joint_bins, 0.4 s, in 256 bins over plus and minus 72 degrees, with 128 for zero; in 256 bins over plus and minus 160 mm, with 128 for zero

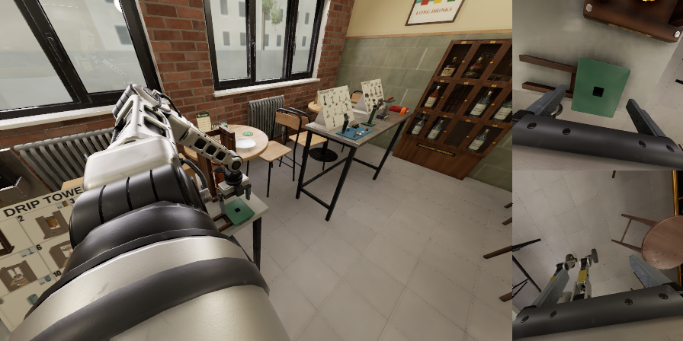R joints -14 120 19 127 115 -76 42, 325 -301 326, 0 0 -100, 0 -100 0, 110. L joints 6 98 -52 94 98 -44 -85, 260 551 65, 0 0 -100, 99 15 0, 110. Torso joints 478. Base. Head 60 35. Camera 84 77 588, 41 71 -58, 87 -50 0

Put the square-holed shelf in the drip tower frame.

128 128 128 128 128 128 128 255 128 127 128 127 128 128 127 255 128 128 128 128 128 128
